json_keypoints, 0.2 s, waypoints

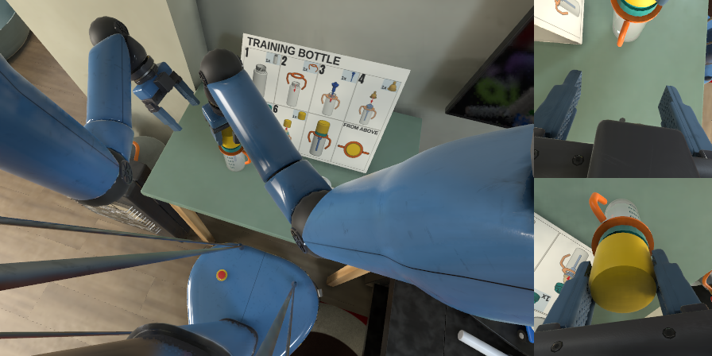R 366 134 165, 7 9 -99, -78 63 0, 56. L 380 266 170, -5 -54 -84, -100 8 0, 80. Base. Camera 11 -91 764, 40 15 -90, 33 -94 0
{"right": {"points": [357.9, 123.8, 284.8, 395.6, 110.2, 165.4, 336.2, 158.2, 165.6]}, "left": {"points": [386.0, 331.3, 271.0, 330.5, 270.4, 170.4, 430.1, 262.1, 170.2]}, "base": [0.0, 0.0, 0.000]}

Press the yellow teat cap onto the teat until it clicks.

{"right": {"points": [358.4, 125.3, 277.6, 391.4, 115.1, 158.4, 341.7, 154.7, 158.2]}, "left": {"points": [386.7, 330.3, 272.3, 331.2, 269.9, 171.4, 430.8, 261.7, 171.1]}, "base": [0.3, 0.3, 0.000]}
